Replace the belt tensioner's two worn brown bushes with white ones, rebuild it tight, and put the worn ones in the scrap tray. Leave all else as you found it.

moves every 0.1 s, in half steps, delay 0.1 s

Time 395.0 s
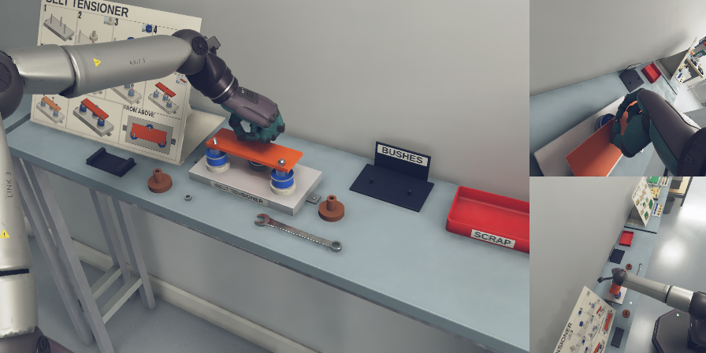C540 R488665481499600501598501478002t518534606i520557608m507545563r490542557l478542551e403593420

R496500500499590498500
R496500500497566499500
R496500500498540501500
hold
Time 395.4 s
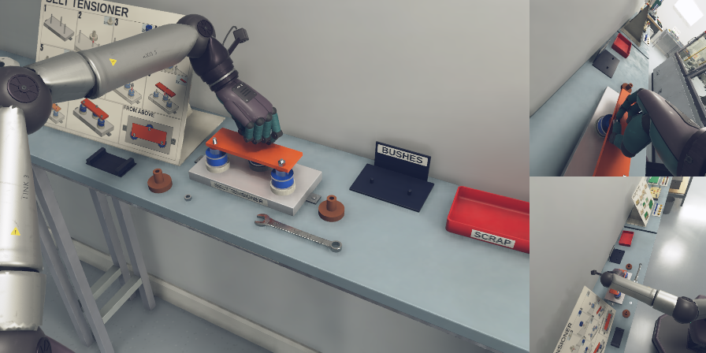C540 R488665482500600500580500440002t517534606i518558608m507545563r490543556l478542551e407604428

hold
hold
hold
R497498499500494500500t502508496i502492495
R497496499500484500500t501503499i501497499
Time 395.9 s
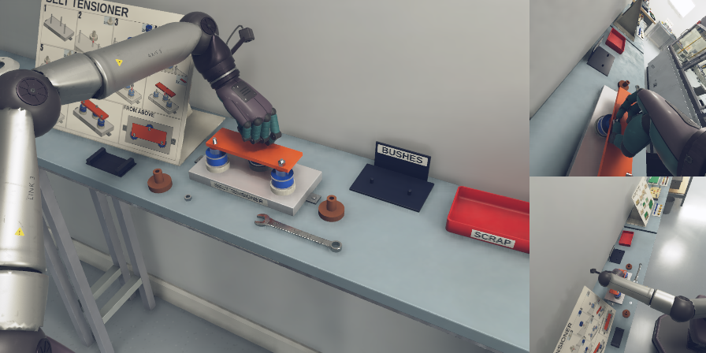C540 R488665482500600500578500437002t517534606i518558608m507545563r490543556l478542551e408604428

R500496500500462500500t500499500i500501500
R500494500500436500500t499496500i499503500
R499496498500408500500t499494500i499505500
R500498496500384500500t500496500i499506500m500500501r500500501l500500501
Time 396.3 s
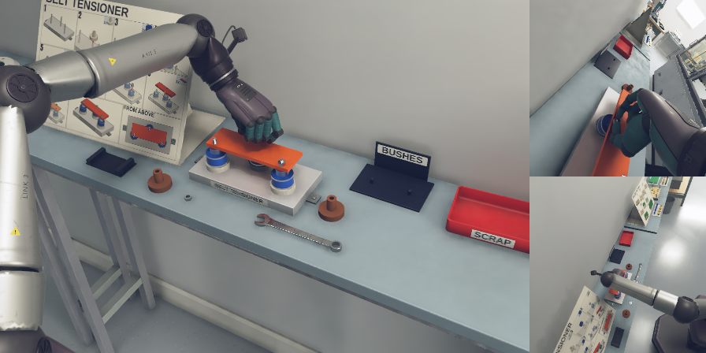C540 R488665482500600500587500451004t517533606i518559608m507545563r490543556l478542551e405600425

R502498495500370500500t500499500m500499505r500498503l501499504
R501500497499364498500i500502499m500500506r500497504l501499503
R501500497501366497500i500500499m500500506r500499505l501498505
R500498500502372499500m499500505r500499503l500500503
